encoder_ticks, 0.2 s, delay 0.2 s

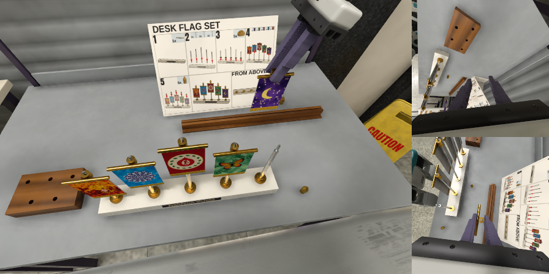R joints 117 54 -111 92 -59 79 -54, 490 -236 267, 2 34 -94, 100 -4 1, 22. L joints 84 93 -78 97 123 -68 -51, 461 411 262, 41 -53 -74, 78 62 0, 51. Torso joints 351. Base. Head -10 55. Camera 141 -12 549, 56 -10 -82, -17 -99 0
3380,2665,790,3097,1378,2945,1435,22,3007,3102,1166,3154,3448,1269,1466,51,351,0,0,2048,1936,2674

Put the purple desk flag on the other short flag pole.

3478,2731,841,3243,1416,3021,1560,0,3007,3102,1166,3155,3447,1270,1467,51,351,0,0,2048,1936,2674
